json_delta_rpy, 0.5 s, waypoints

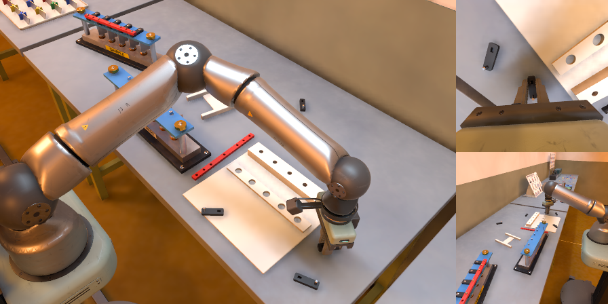R 486 -362 16, 0 0 -100, 57 82 0, 16. Camera 24 -570 782, 46 52 -72, 75 -66 -1

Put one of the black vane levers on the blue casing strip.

{"arm": {"position": {"x": -0.3, "y": 4.3, "z": 32.2}, "rotation": {"roll": 0.0, "pitch": 0.0, "yaw": 2.0}, "grip": 0.00}}
